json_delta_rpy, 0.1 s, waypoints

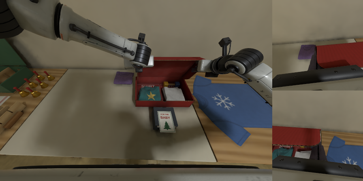R 586 -348 217, 73 -7 -68, -11 -99 -2, 2. L 615 -9 224, 74 2 -67, 4 -100 2, 2. Base. Head 0 50. Camera 147 -1 551, 64 0 -77, 0 -100 0

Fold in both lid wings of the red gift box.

{"right": {"position": {"x": -4.0, "y": 2.0, "z": -2.0}, "rotation": {"roll": -0.5, "pitch": -0.5, "yaw": -2.5}, "grip": 0.00}, "left": {"position": {"x": -4.0, "y": -2.0, "z": -4.0}, "rotation": {"roll": 0.4, "pitch": -0.6, "yaw": 2.0}, "grip": 0.00}, "base": {"forward": -0.2, "left": 0.0, "turn_left": 0.0}, "head": {"pan": 0.0, "tilt": -0.1}}
